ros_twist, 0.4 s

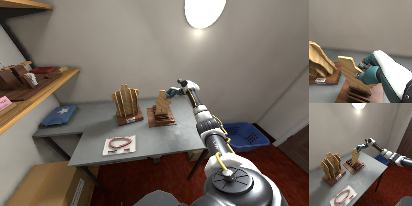R 604 -509 225, 29 65 -71, 91 -41 0, 1, tips 15 39 125, 21 55 126, 4 56 125, -12 55 122, -28 54 109. Base. Head -33 36. Camera 79 -54 696, 66 -44 -61, -54 -84 1

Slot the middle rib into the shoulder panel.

twist: {linear: {x: -0.001, y: -0.003, z: 0.051}, angular: {x: 0.00, y: 0.00, z: 0.00}}
gripper: {position: 0.001}
thumb: {thumb_x: 0.000, thumb_y: 0.000, thumb_z: 0.000}
index: {index_x: 0.000, index_y: 0.000, index_z: 0.000}
middle: {middle_x: 0.000, middle_y: 0.000, middle_z: 0.000}
ring: {ring_x: 0.000, ring_y: 0.000, ring_z: 0.000}
little: {little_x: 0.000, little_y: 0.000, little_z: 0.000}
cmd_vel: {linear: {x: 0.000, y: 0.000}, angular: {z: 0.000}}
head: {pan: 0.00, tilt: 0.00}
